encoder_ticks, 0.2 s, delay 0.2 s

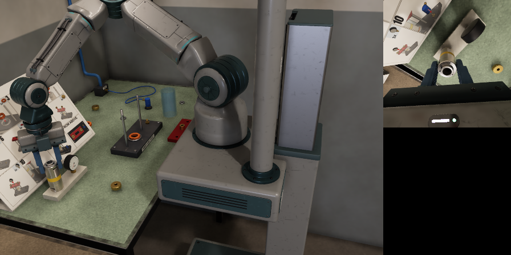R joints -162 -57 -118 110 -63 56 120, 494 213 94, 0 1 -100, -71 -71 -1, 37. Torso joints 554. Base. Camera -162 836 671, 30 -81 -50, -95 -32 -5
209,1400,707,3298,1335,2681,3408,37,554,0,0,2048

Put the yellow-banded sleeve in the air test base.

221,1417,727,3298,1356,2697,3396,30,554,0,0,2048
